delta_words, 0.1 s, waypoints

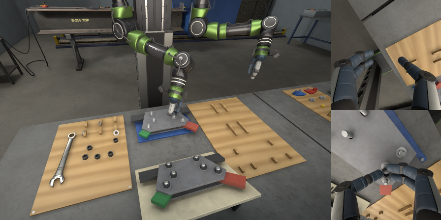R 60 477 557, 0 100 1, 40 -1 92, 11, tips 0 -15 129, 12 10 131, -12 15 131. L 492 374 791, 0 100 1, -31 0 -95, 55, tips 0 37 146, 12 -35 146, -12 -36 146. Base. Camera 537, 2 63 77, 100 -4 0

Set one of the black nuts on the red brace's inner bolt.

R left 2 down 7 tipaway 0 close 11t500502499i500498499m500497499 L right 0 open 1i500500500m500500500 B500500500
